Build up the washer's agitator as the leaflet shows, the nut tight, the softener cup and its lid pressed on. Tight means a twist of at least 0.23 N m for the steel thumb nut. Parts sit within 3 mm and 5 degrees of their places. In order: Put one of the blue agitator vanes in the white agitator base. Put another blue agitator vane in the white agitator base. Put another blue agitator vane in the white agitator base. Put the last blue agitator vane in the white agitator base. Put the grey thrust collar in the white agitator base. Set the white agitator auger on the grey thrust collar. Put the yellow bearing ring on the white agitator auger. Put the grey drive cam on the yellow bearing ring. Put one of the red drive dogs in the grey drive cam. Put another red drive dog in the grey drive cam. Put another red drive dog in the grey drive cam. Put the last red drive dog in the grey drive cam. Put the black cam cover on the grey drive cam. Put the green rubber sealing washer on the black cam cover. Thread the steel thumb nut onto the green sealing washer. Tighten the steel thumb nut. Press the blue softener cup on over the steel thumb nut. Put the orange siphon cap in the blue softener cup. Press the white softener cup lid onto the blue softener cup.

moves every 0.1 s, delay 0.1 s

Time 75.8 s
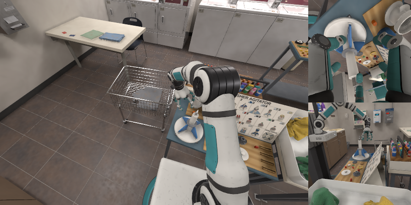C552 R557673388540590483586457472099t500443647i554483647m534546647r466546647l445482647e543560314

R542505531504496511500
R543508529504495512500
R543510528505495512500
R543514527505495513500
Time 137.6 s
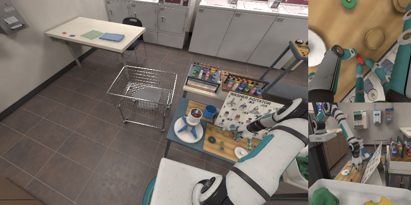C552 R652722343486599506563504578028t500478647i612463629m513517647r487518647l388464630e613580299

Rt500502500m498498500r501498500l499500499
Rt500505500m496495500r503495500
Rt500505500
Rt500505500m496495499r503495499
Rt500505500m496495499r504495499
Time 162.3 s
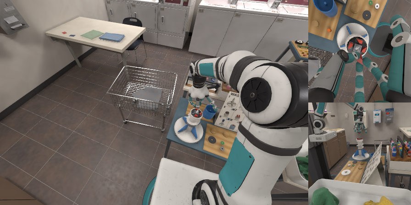C552 R563649363523596484427507432011t500488646i593470643m508511647r491512647l406470643e551537285

R493523502494480503500
R497521500496486502500
R500517499498492501500
R501514499
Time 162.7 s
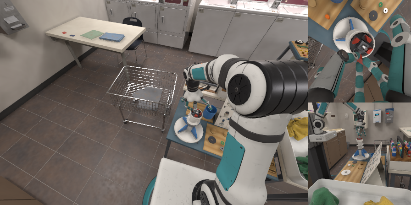C552 R561658364524595483443500418011t500488646i593470643m508511647r491512647l406470643e550539290

R502511499t500504498m493496496r507497496
R501506499
hold
hold
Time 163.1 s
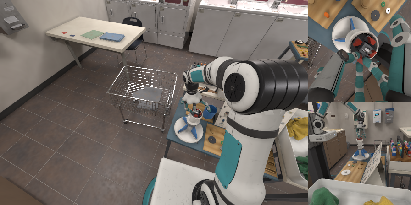C552 R561662364524595483444500417011t500488647i593470643m508511647r491512646l406470643e549541293

hold
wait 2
R502499498
R503499498
hold
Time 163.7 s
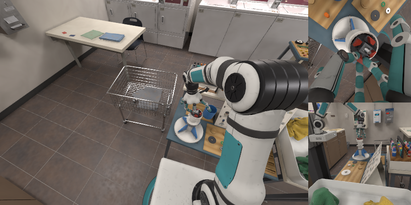C552 R561662364524596483444500417011t500488647i593470643m508511647r491512646l406470643e550541293

hold
hold
R501500499500499501500
R502500500501498503500
R502501501501497504500
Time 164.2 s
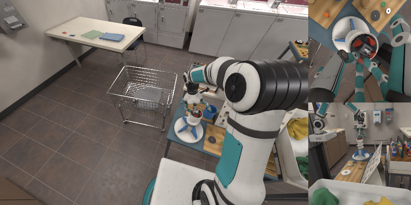C552 R562662364523596483445499417011t500488647i593470643m508511647r491512646l406470643e550541293

R502501501501498503500
R501502500503500504500
R501502498506501505500
R502502497506501505500
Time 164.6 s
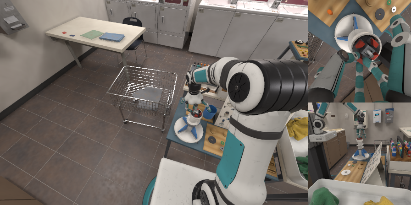C552 R562663365518598488446499416011t500488647i593470643m508511647r491512646l406470643e551540292

R502501497505501504500
R502500498504501503500
hold
Rm493496496r506498498
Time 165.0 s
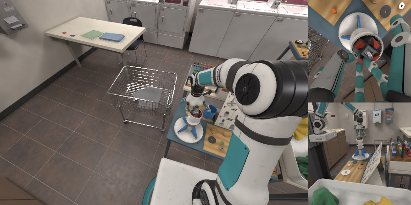C552 R562664365512599494445502416011t500488647i593470643m508511647r491512646l406470643e553538289

hold
hold
Rt500502499m496498498r504499498
Rt500499500m500499500r500500499
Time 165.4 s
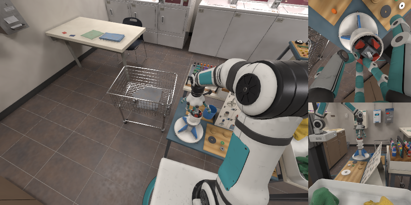C552 R562664365512599494445502416011t500488646i593470643m508512647r491512647l406470643e553538288

Rm501500500
Rt500499500m501501500r500501500
Rt500499500
Rt500499500m501502500r500502500
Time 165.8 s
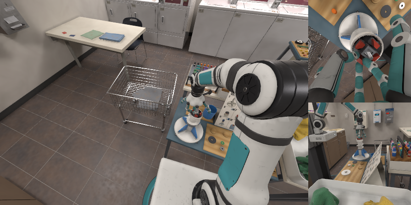C552 R562664365512599494445502416014t500486647i593470643m508512647r489513647l406470643e553538288

Rt500498500m502503500r499503500
Rm503503501
Rm503503501r500502500
Rm503503501
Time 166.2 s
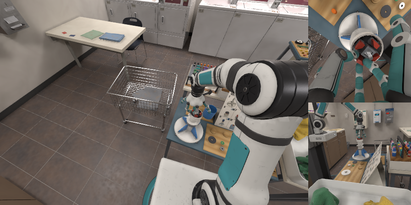C552 R562664365512599494445502416018t500484647i593470643m508514646r488515647l406470643e553538288

R501495499m504502501r501499500
R501488500r501498500
R501481500
R502478499t500499500i506498497m500499500l495498497
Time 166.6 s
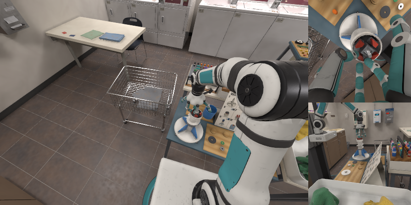C552 R562660365512599494445502416020t500484647i593470643m512516647r489515647l406470643e553538287

R502481499i511496493m498499500l488496492
R501486500t500499500i513496491l487496491
R500491500t500499500i512496491l488496491
Ri509497493m500499499l492497493
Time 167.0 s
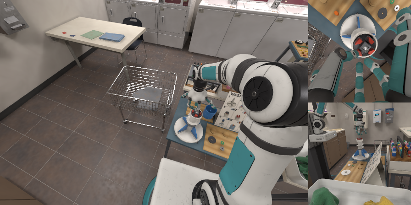C552 R563653365512599494445502416019t500483647i607465634m510515647r489514647l393465634e552536283

Ri506498495l495498495
R501499498l497499497
hold
hold
Rt500499500r500501500
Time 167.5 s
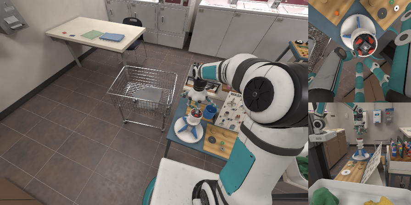C552 R563653365512599494445502416019t500483647i612463630m511514646r489514647l388463629e552536283

Rt500489504i497501503m506508504r494509504l503501503
Rt500466507i488504509m520527507r480527507l512504509
Rt500452505i479507514m533546504r467546503l521507514
Rt500445497i478507513m535548497r465548496l522507514
Rt500460493i485505508m525534493r476534493l516505509
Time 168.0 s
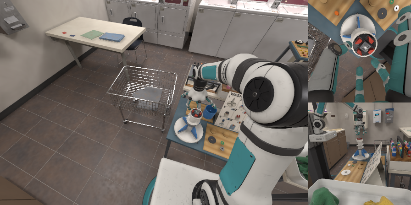C552 R563653365512599494445502416101t500441654i597468641m535548654r465548654l403468640e552536283

Rt500476493
hold
Rr498502499
R502499498t500506500i497501500m499500499r500499499l502501500
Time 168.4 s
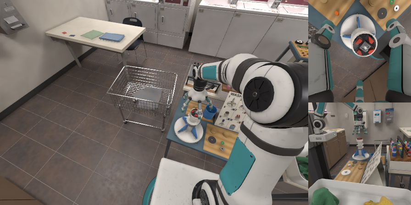C552 R563653365512599494445502416158t500410647i587472646m553572647r448572647l414472647e552536283

R511499492500502501500t500512500i494502500m497496500r502496500l505502500
R521499486501504501500t500513500i492503500m495494500r504494500l508503500
R533502481502505501500t500510500i491503500m494492500r506493500l509503500
R540505478502506501500t500506500i491503500m494492500r506492500l509503500
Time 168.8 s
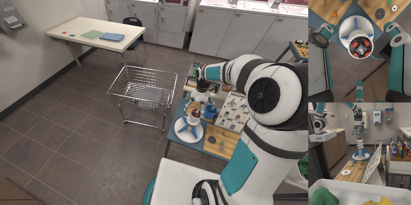C552 R569653361511599494442502419146t500422647i578474647m549567647r451567647l422475647e555534279

R543508478501507502500t500505500i490503500m494492500r506492500l510503500
R543511478501507502500i490503500m494492500r506491500l510503500
R538519479502507501500t500504500i490503500m494491500r506491500l510503500
R531528480502506501500t500506500i489504500m494491500r506491500l510503500
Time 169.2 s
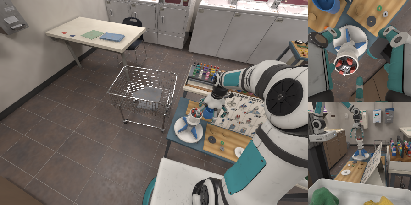C552 R585657353508600495435501424127t500428647i568478647m542558647r458558647l432478647e559534277

R525536482501506501500t500507500i489504500m494491500r506492500l510503500
R521541484501507501500t500508500i489504500m493491500r507491500l510503500
R519542485501507501500t500508500i489503500m493491500r507491500l510504500
R517542486502506501500t500508500i489503500m493491500r507491500l511504500
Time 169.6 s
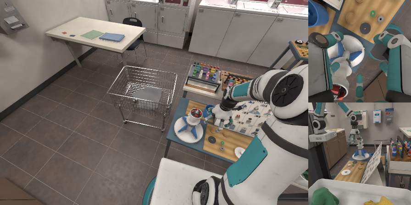C552 R597672346505600497427501431105t500436647i555482647m534547647r465547647l444482647e566537282

R515544487502506501500t500508500i490503500m494491500r507491500l511504500
R514546489501506501500t500508500i495502500m497496500r503496500l505501500
R513546492501506501500t500509500i496501500m497497500r503496500l504501500
R511545493502506501500i498501500
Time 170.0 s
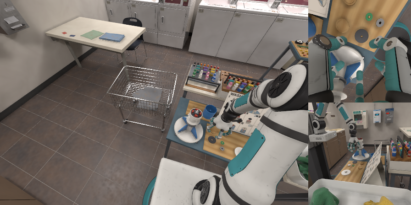C552 R604693341502600498421500439082t500446647i544486647m527537647r473538647l456486647e576545293

R509539493502505501500t500503499i494502498m496494498r504494498l507502498
R506532494501504501500t500501500i499500500m500499500r500499500l501501500
R503523496t500504500i501500500r499501500
R501515498501501500500t500503500i498501500m499498500r501498500l503501500
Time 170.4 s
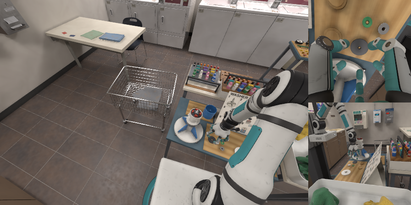C552 R608711338500600499416499445071t500452646i540487646m525534646r476534646l460487646e585556302

R500507499t500501500i501500500m501501500r499501500l499499500
Rt500501500i499500500m500500499r501500500l500500499
Ri502499500m501502500r499502500l498499500
hold
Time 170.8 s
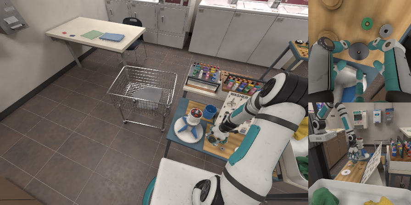C552 R608715338500600500416500446071t500456647i541487646m526535646r475535647l459487646e587559304

hold
hold
R499499500
hold
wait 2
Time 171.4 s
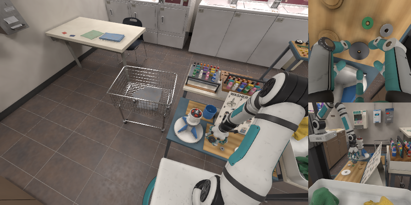C552 R608715338500600500416500446072t500456647i542486646m526536647r474536647l459486647e587559304

R501510500
R501521501
R500521501
R500514500500500499500
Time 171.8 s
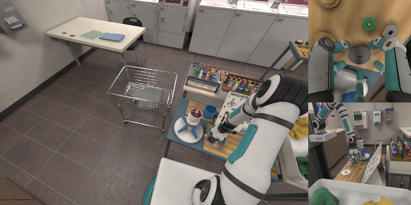C552 R608722338500600500416500446072t500456647i542486646m526536647r474536647l459486647e589564307

R500506499
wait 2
Rt500502500i499501500m499499500r501498500l502501500
Rt500505500i496502500m497496500r503496500l505502500
Rt500508500i493503500m495493500r505493500l508503500
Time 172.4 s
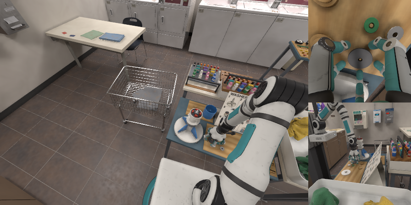C552 R608724339500600500416500446070t500457647i541487646m525535647r475535647l459487647e589566308

Rt500510500i490503500m494491500r506492500l505502500
Rt500505500i496501500m497496500r503496500l505502500
Rt500504500i496501500m497496500r503496500l505501500
Rt500503499m498497499r502497499l503501499
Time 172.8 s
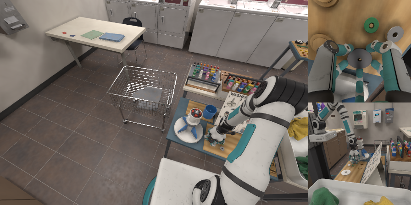C552 R608724339501600500416500446055t500465647i534489646m521529647r479529647l466489647e589566308

Rt500506498i493502498m495492497r505493497l507502497
Rt500507497i491503497m494491496r506492496l508503496
Ri492503497
Rr505493497
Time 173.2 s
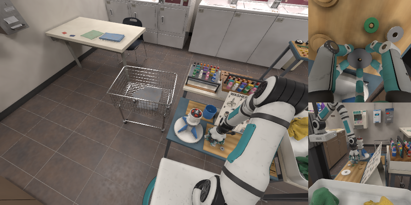C552 R608724339501600500416500446052t500466646i533489646m521528647r480527646l467490646e589566308

Rl507502498
hold
R500498499
R500489499
R499479499
R494469501
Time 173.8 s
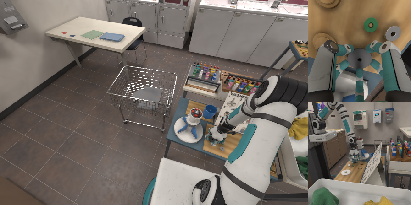C552 R608721338501600500416500446052t500466646i532489646m521528647r480527646l467490646e589564307

R489460504
R485455506
R484453508
R484452508
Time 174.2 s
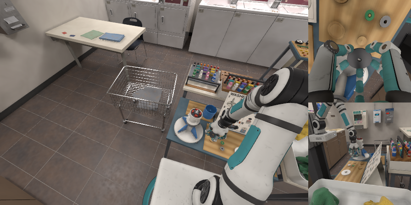C552 R602700341501600500416501446052t500466646i532489646m520528647r480527646l467490646e578549297

R485451507
R486451506500500501500
R487451505l508501498
R487450504
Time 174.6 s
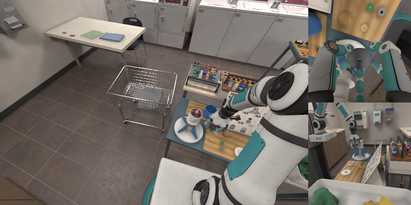C552 R596681344501600500416501446052t500466646i532489646m520528646r480527646l467490646e570540287

R488450504
R486454506
R482459509
R474468514
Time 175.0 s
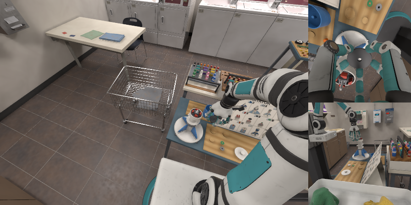C552 R589658348501600500416501446052t500466646i532489646m520528646r480527646l467489646e560532272

R468478519
R466488523
R466496523
R471502517
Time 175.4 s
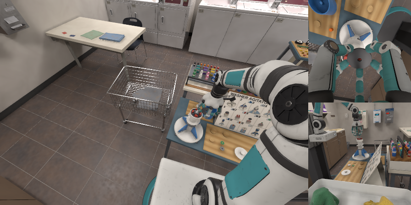C552 R576652356501600500416501446052t500466646i532489646m520528646r480527646l467489646e557532273

R479506512
R490509506
R498511501
hold
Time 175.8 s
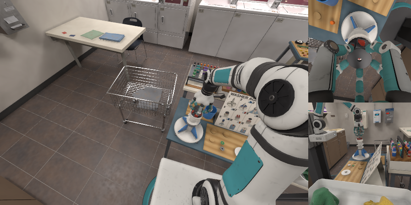C552 R568655361501600500416500446052t500466646i532489646m520528646r480527646l467489646e556534278

R501501499
hold
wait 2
R501501499
R501504499499500499500
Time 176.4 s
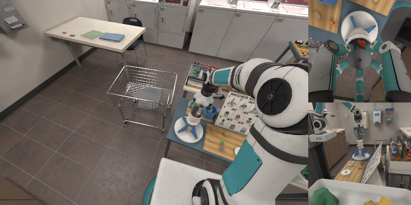C552 R568656361500600500416500446052t500466646i532489646m520528646r480527646l467489646e556534279

R501505499
R501504499
R501504498
R501505498
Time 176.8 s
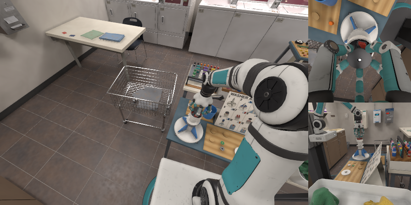C552 R568658361501600499416500446052t500466646i532489646m520528646r480527646l467489646e556535281

R501505499
R501504499
R501504499
R500504498
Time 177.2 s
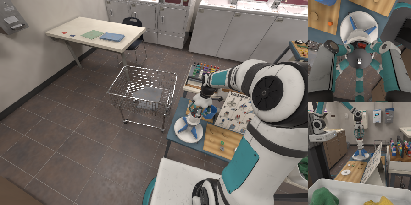C552 R568661361501600499416500446052t500466646i532489646m520528646r480527646l467489646e556536282

R500502498
hold
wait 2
Rt500505498i494502497m496494497r504496498l506501498
Rt500502499i498501499m499498499r501499499l502500499
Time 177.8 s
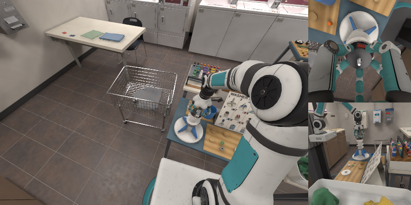C552 R568662361501600499416500446052t500466646i532489646m520528646r480527646l467489646e556536283

Rt500499500i501500500m500501500r500501500l499500500
hold
Rt500499500i501500500m501501500r500501500l499500500
Rt500499500i501500500r499501500
Rt500497500i503499500m502502500r498502500l497499500
